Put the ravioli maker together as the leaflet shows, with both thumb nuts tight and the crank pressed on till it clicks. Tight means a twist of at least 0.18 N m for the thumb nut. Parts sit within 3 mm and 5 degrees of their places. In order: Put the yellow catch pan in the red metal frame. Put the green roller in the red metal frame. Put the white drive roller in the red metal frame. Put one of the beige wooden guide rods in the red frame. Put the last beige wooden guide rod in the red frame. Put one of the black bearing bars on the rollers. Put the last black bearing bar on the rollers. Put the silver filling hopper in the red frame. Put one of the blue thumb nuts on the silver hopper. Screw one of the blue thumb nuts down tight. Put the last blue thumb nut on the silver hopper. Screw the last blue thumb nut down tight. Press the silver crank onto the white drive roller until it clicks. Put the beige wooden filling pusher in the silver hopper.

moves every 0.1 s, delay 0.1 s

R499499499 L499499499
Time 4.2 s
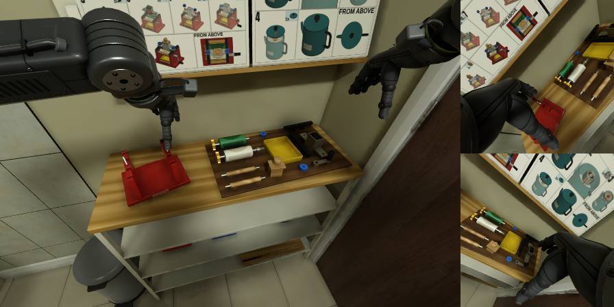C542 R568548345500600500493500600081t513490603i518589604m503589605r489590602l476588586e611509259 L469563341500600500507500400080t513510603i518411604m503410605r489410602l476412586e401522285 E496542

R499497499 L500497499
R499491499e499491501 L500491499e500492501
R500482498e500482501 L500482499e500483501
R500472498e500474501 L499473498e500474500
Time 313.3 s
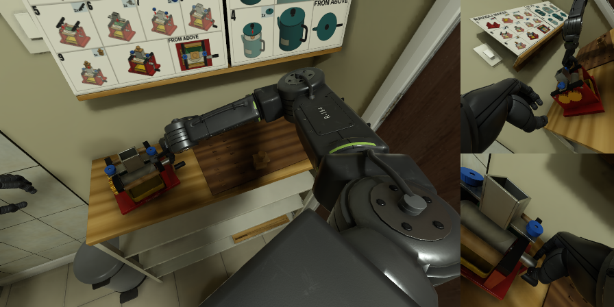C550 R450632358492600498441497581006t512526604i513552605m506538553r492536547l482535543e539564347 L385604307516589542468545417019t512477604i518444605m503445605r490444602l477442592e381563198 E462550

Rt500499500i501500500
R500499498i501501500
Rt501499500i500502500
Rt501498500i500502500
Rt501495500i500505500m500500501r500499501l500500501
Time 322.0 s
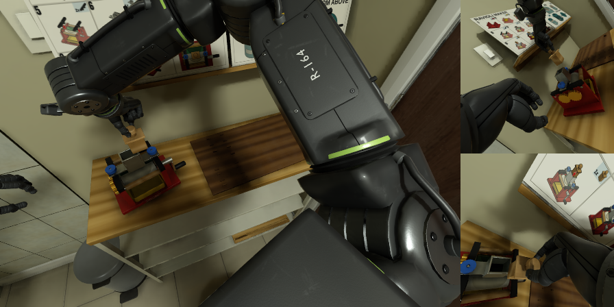C550 R433589348501600500492500600011t513522604i513554605m506538553r491535547l482535543e506516329 L385604307516589543468545417019t512477604i518444605m503445605r490444602l477442592e381563198 E462550

R488513499501498501500
R497512500e494513504
R500508500
hold
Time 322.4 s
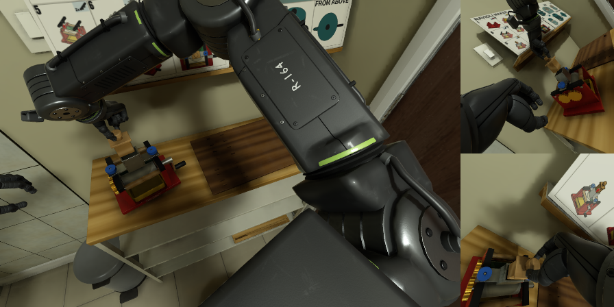C550 R426592347501600500489500599011t513522604i513554605m506538553r491535547l482535543e500520328 L385604307516589543468545417019t512477604i518444605m503445605r490444602l477442592e381563198 E462550

hold
hold
R502499500
hold
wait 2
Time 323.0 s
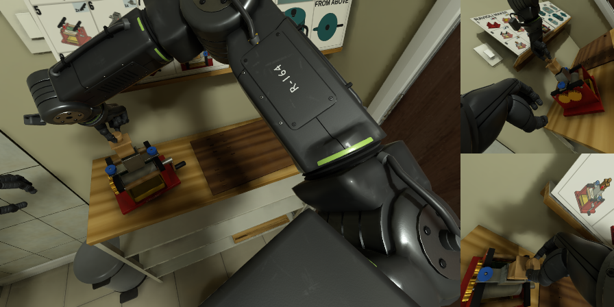C550 R425593347500600500489500599011t513522604i513554605m506538553r491535547l482535543e500522328 L385604307516589543468545417019t512477604i518444605m503445605r490444602l477442592e381563198 E462550

R502499500
hold
hold
R503500501499499499500
R503501502498498499500
R503502502
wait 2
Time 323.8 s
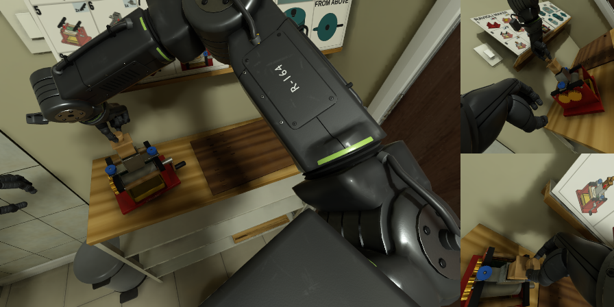C550 R426594348501600499487501599011t513522604i513554605m506538553r491535547l482535543e500522329 L385604307516589543468545417019t512477604i518444605m503445605r490444602l477442592e381563198 E462550

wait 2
R501501500500500499500
R501504500501499499500t500514496r500501500
R502506500
R502507499
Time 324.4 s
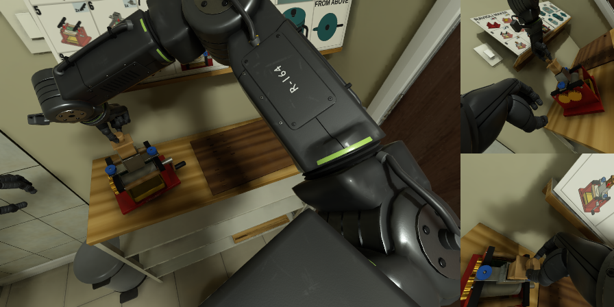C550 R426594348502600499487501599011t513522604i513554605m506538553r491536547l482535543e500523329 L385604307516589543468545417019t512477604i518444605m503445605r490444602l477442592e381563198 E462550

R502506499
R501506500
R501506500
R501507500
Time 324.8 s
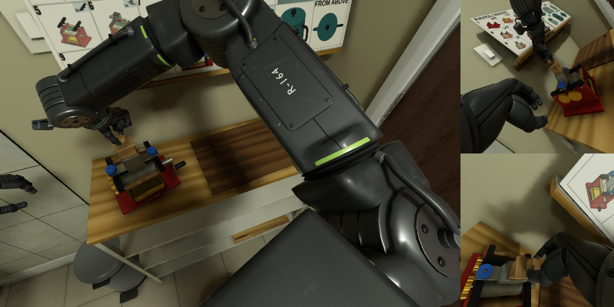C550 R426597348502600499486501599011t513523604i513554605m506538553r491536547l482535543e499524329 L385604307516589543468545417019t512477604i518444605m503445605r490444602l477442592e381563198 E462550

R502507499
R502506499
R502506499
R502506500
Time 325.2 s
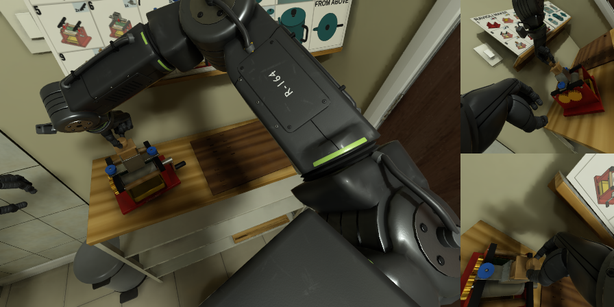C550 R426600348502600500486501599011t513523604i513554605m506538553r491536547l482535543e499526330 L385604307516589543468545417019t512477604i518444605m503445605r490444602l477442592e381563198 E462550

R502507500
R502507500
R502507500
R502506500
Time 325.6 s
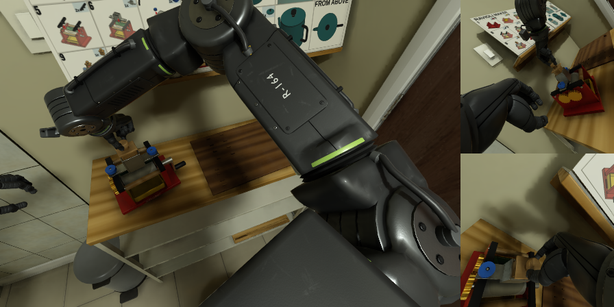C550 R426602348502600499486501599011t513523604i513554605m506538553r491536547l482535543e498527330 L385604307516589543468545417019t512477604i518444605m503445605r490444602l477442592e381563198 E462550

R501506500
R501506500
R501506499
R502506499
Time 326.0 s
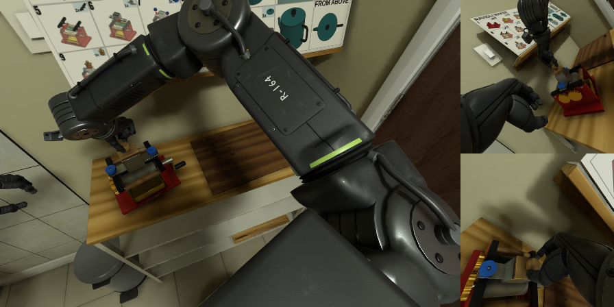C550 R426604348502600499486501599011t513523604i513554605m506538553r491536547l482535543e498528330 L385604307516589543468545417019t512477604i518444605m503445605r490444602l477442592e381563198 E462550

R502505499e496502498
hold
hold
R502499500
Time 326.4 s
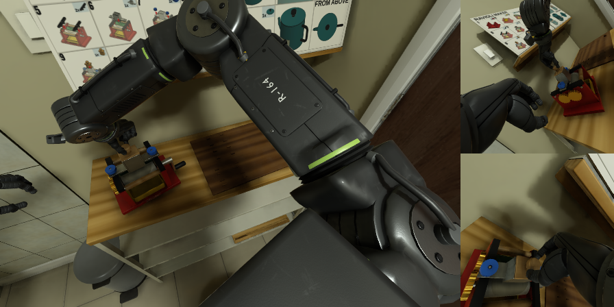C550 R426606348502600500486501599011t513523604i513554605m506538553r491536547l482535543e497528330 L385604307516589543468546417019t512477604i518444605m503445605r490444602l477442592e381563198 E462550

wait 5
Rt501507498i501493498
R501499500t499500500i500499500
Rt500499500i500501500
Rt500499500i500502500
Rt500499500i500502500
Rt500498500i500503500
Rt500492500i500509500m500499503r500498502l500500502
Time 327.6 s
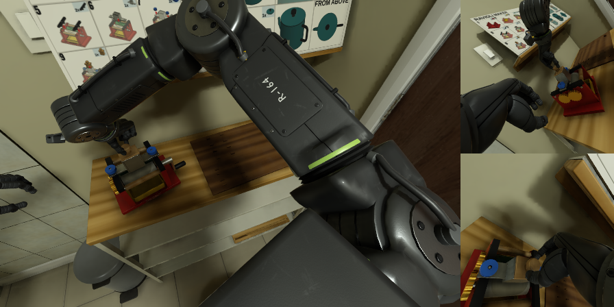C550 R426606348502600499486501599015t513520604i513557605m506538553r491536547l482535543e497528330 L385604307516589543468546417019t512477604i518444605m503445605r490444602l477442592e381563198 E462550

Rt500491500i500510500m500500505r500498503l500499502
Rt500493500m499500505r500498506l500498505
Rm499500505l500499503
Rm500499504
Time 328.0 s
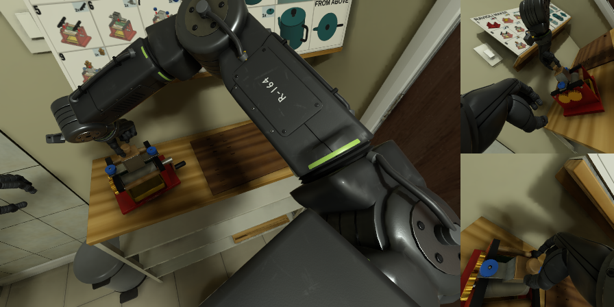C550 R426606348502600499486501599027t512512604i512566605m506538557r492534550l482534545e497528330 L385604307516589543468545417019t512477604i518444605m503445605r490444602l477442592e381563198 E462550

Rm500499503r500500502l500500501
Rm500500502r500500502l500500501
Rm500500501l500500501
R502494500m500500501l501500502
R502485500
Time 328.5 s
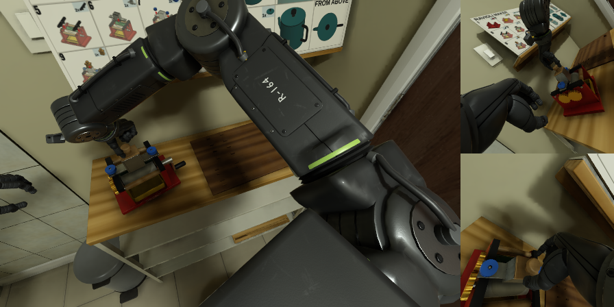C550 R426606348502600499486501599028t512511604i512567605m505537562r492534555l482533548e497528330 L385604307516589543468545417019t512477604i518444605m503445605r490444602l477442592e381563198 E462550

R502477496
R503475488500499500500
R504477476500498501500
R505479463500498501500
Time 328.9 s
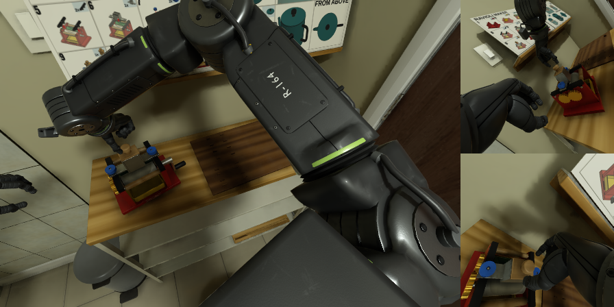C550 R426600346502600500486501599028t512511604i512567605m505537562r492534555l482533550e499525329 L385604307516589543468545417019t512477604i518444605m503445605r490444602l477442592e381563198 E462550

R505481454500497501500
R504483451500497501500e496481486
R504486455500497501500e493478481
R504490463e493479480
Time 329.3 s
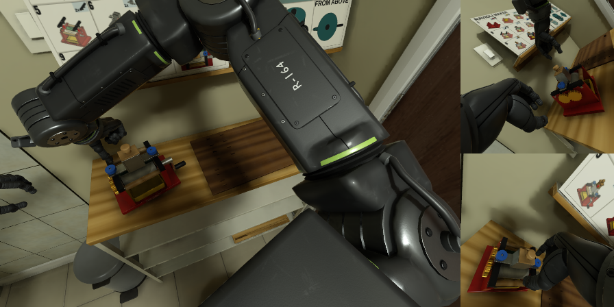C550 R427593333501600500483500598028t512511604i512567605m505537562r492534555l482533550e499519326 L385604307516589543468546417019t512477604i518444605m503445605r490444602l477442592e381563198 E462550

R504494474
R503496484499499500500
R502498492
hold
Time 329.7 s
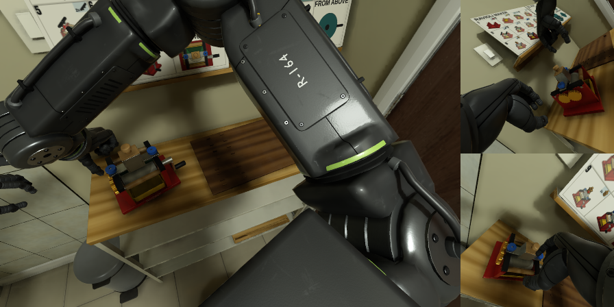C550 R428591323500600500481500598028t512511604i512567605m505537562r492534555l482533550e498513321 L385604307516589543468546417019t512477604i518444605m503445605r490444602l477442592e381563198 E462550

hold
hold
hold
hold
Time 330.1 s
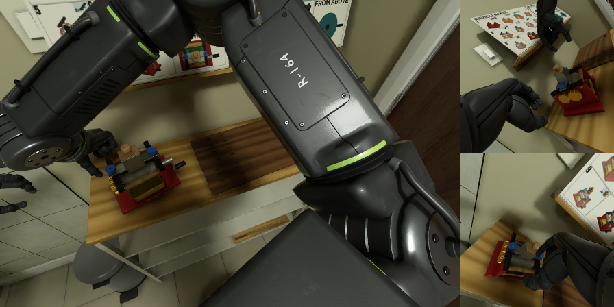C550 R428591322500600500480500598028t512511604i512567605m505537562r492534555l482533550e498513321 L385604307516589543468545417019t512477604i518444605m503445605r490444602l477442592e381563198 E462550

hold
hold
hold
hold
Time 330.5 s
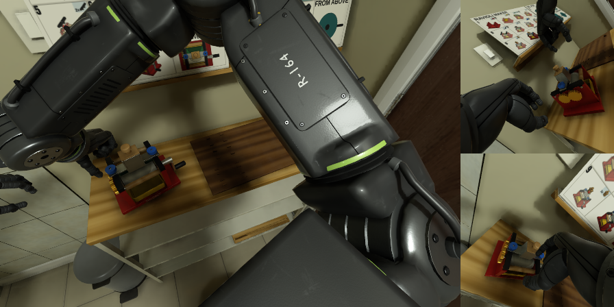C550 R428591322500600500480500598028t512511604i512567605m505537562r492534555l482533550e498513321 L385604307516589543468545417019t512477604i518444605m503445605r490444602l477442592e381563198 E462550

hold
hold
hold
hold
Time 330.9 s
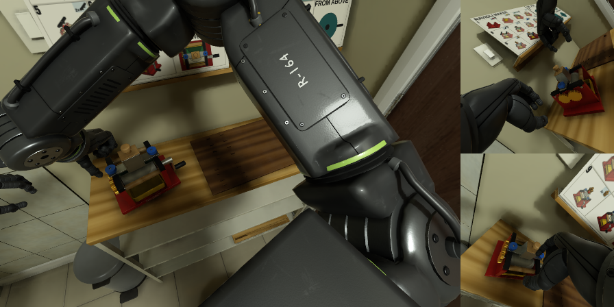C550 R428591322500600500480500598028t512511604i512567605m505537562r492534555l482533550e498513321 L385604307516589543468545417019t512477604i518444605m503445605r490444602l477442592e381563198 E462550

done
